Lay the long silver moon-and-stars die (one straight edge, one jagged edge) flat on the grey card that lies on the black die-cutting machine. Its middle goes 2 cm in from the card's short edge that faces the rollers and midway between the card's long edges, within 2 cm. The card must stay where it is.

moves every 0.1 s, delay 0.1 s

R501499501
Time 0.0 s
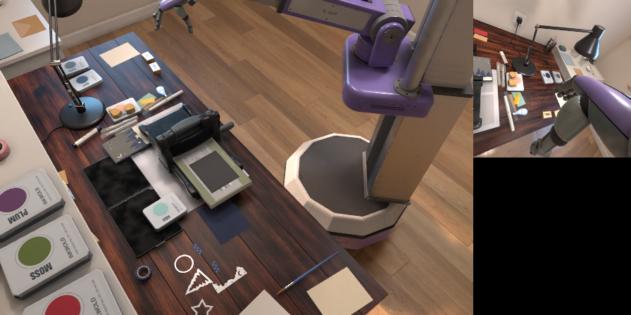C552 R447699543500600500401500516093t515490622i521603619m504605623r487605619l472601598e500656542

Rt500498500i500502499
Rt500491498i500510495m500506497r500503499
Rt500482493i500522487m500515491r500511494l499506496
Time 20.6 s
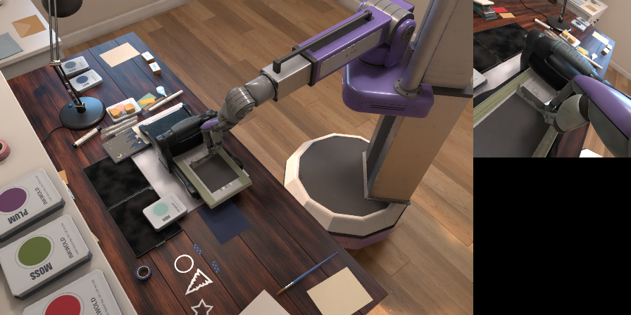C552 R480751454501595469428522566000t515541622i521553620m503550623r488548619l472550606e523697469

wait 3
R501500500
hold
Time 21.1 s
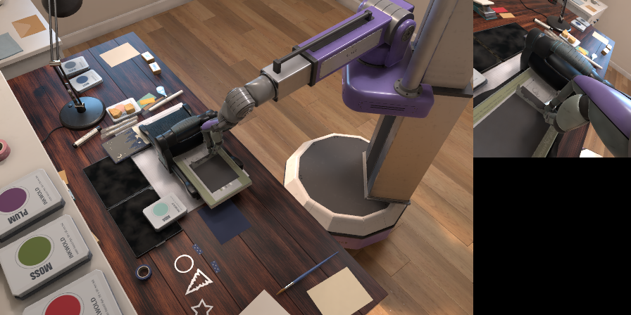C552 R480751454501595469428522566000t515541622i521553621m503550623r488548619l472550606e523697469

hold
hold
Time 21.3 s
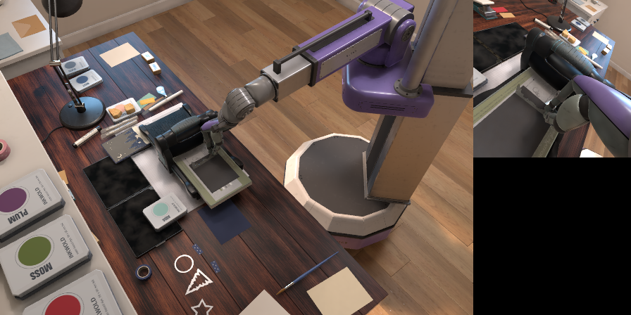C552 R480752454501595469428522566000t515541622i521553621m503550623r488548619l472550606e523697468

R501501500
R502504499
R502505499
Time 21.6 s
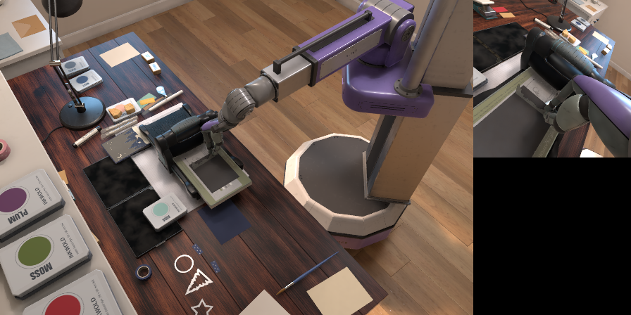C552 R481752453501595469428522566000t515541622i521553620m503550623r488548619l472550606e523698468

R501504500t499510496i500495499m501495498
Rt500503499i500499500m500498499
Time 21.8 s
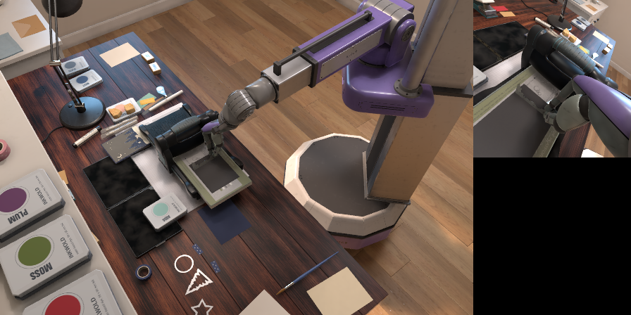C552 R481753453501595469428522566000t515541622i521553621m503550623r488548619l472550606e523698468

R501501500t500499500i500501500m500501500
Rr500501500l500501500
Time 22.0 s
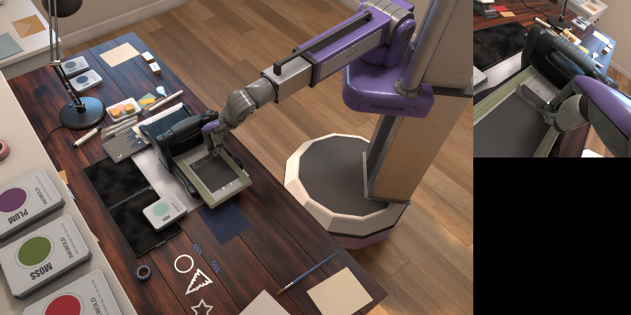C552 R481753453501595469428522566000t515540622i521553621m503551623r488548619l472550606e523698468

R501499500t500501500
Rt500501500
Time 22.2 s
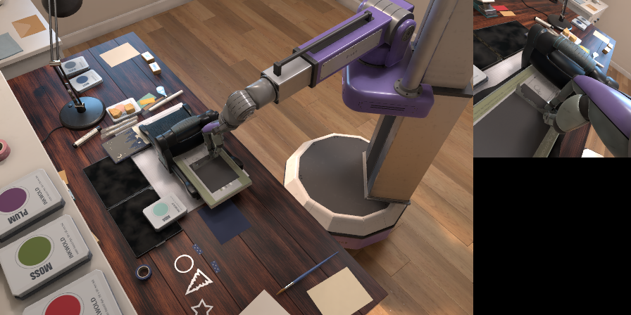C552 R481753453501595469428522566000t515539622i521554621m503552623r488548619l472550606e523699468

R501497501t500499500i500501501m500501500r500502500l500502501
Rt500495499i500505501m500506499r500506500l500505501
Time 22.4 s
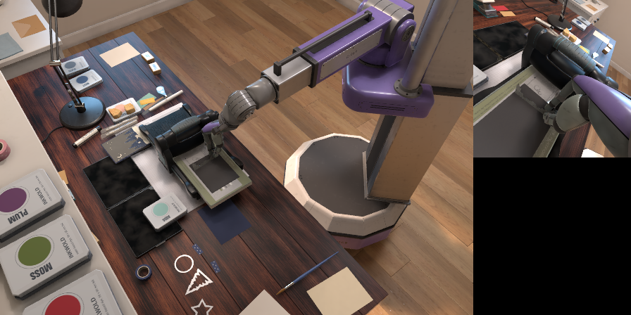C552 R481753453501595469428522566000t515539623i521554621m503552623r488549619l472551606e523698468

Rt500491499i500509502m500512500r500512500l500511501
R500498501t500489500i500511502m500512500r500514500l500514501
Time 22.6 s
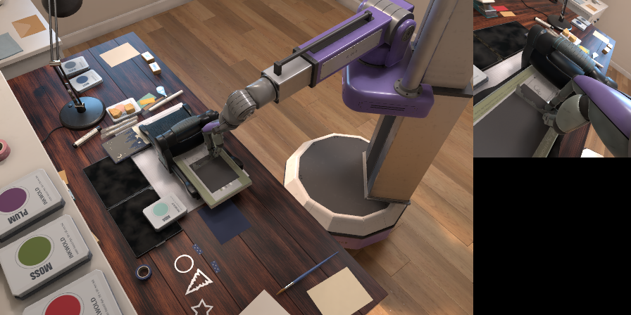C552 R481753453501595469428522566008t515535622i521558622m503557623r487554619l472556607e523698468

Rt500489500i500511501m500512500r500515501l500516501
Rt500491500i500509500m501509499r500509500
